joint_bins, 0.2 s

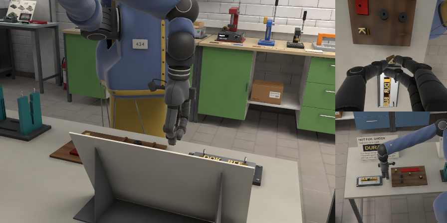R joints 119 21 -119 101 -68 26 21, 761 -59 962, -5 1 -100, -83 56 5, 2, tips 0 -20 176, 15 17 180, -15 -7 164. Torso joints 605. Base. Camera 1599 -322 1358, -90 26 -35, 26 97 4

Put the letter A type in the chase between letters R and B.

120 108 133 97 122 136 155 0 128 128 128 128 128 128 128 128 128 126 128 128 128
